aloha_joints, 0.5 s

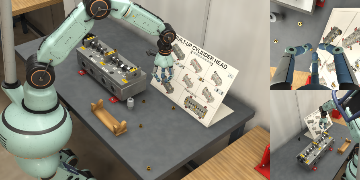R joints 22 31 87 4 54 -11, 496 -207 954, 0 1 -100, 97 -25 0, 24, tips 0 -20 147, 17 10 147, -17 10 147. Torso joints 265. Base. Camera -476 -1208 1988, 49 61 -62, 79 -62 1
[0.392, 0.538, 1.524, 0.076, 0.950, -0.184, 0.17, 0.000, -0.020, 0.147, 0.017, 0.010, 0.147, -0.017, 0.010, 0.147, 0.265, 0.000, 0.000, 0.000]

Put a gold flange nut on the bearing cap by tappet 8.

[0.515, 0.755, 1.385, 0.090, 0.873, -0.665, 0.17, 0.000, -0.020, 0.147, 0.017, 0.010, 0.147, -0.018, 0.010, 0.147, 0.265, 0.000, 0.000, 0.000]
